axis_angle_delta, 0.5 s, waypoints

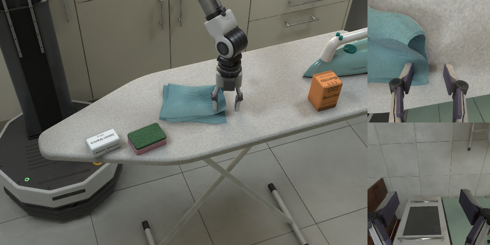R 680 -247 1124, 0 0 -100, 0 100 0, 96. L 637 523 905, 7 -3 -100, 35 94 0, 51. Camera 1565 68 1917, -65 22 -73, 33 94 0

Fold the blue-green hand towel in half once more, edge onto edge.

right position: 0.0 0.0 0.0; rotation: 0.49 -0.87 0.06 0.1
left position: -0.5 -0.1 4.5; rotation: -0.09 -0.18 -0.98 9.2
